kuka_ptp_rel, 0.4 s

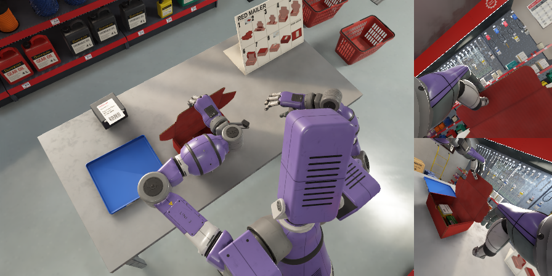R joints 15 48 33 127 84 -79 -18, 401 -303 211, 28 20 -94, 76 56 34, 58, tips 15 11 125, 21 83 125, 4 83 125, -13 84 122. L joints 106 20 -85 116 10 -98 87, 555 -26 302, 65 1 -76, -76 -2 -65, 0, tips 15 -38 124, 20 -53 125, 4 -52 126, -13 -54 122. Torso joints 483. Base. Camera 89 331 1235, 32 -29 -90, -58 -81 6

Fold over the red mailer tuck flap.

R: PTP_REL {A1 0.36, A2 0.28, A3 0.12, A4 0.04, A5 0.23, A6 -0.06, A7 0.26}
L: PTP_REL {A1 0.08, A2 0.10, A3 -5.44, A4 2.92, A5 -8.87, A6 -1.87, A7 3.85}
SET_torso({t1 -1.8})
